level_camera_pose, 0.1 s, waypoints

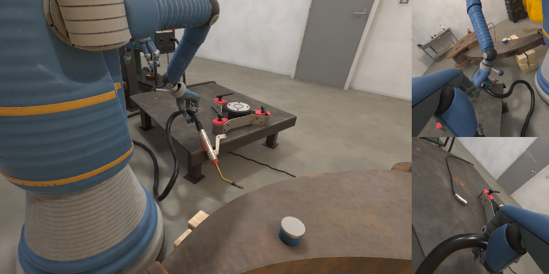R -76 607 1262, 17 98 -5, 48 -3 88, 0, tips 26 64 196, 41 77 199, 9 76 197, -19 69 90. L -378 318 1390, 0 100 -1, -92 0 39, 154, tips 26 17 196, 37 -167 198, 7 -168 200, -22 -169 194. Camera 744, 2 50 87, 100 -4 0
R481652565517598495548497588000t500500500i500500500m500500500r500500500 L405579598500600499408500539154t500500500i500500500m500500500r500500500

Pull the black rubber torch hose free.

R484647562515599494548498588000t504526490i496486494m500488493r500500501 L406579598500600499408500539154
